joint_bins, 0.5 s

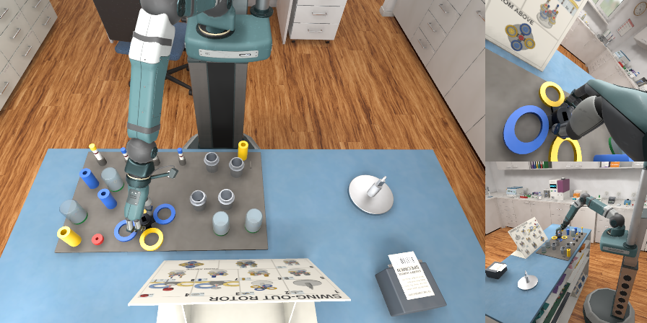R joints 19 61 84 -3 0, 689 -203 33, 0 0 -100, 94 -33 0, 33, tips 15 22 125, 21 69 126, 4 69 126. Torso joints 748. Base. Camera 1039 51 862, -56 5 -83, 2 100 4

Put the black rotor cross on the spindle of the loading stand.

128 127 129 128 128 40 130 148 120 127 116 123 128 124 125 128 128 128 128
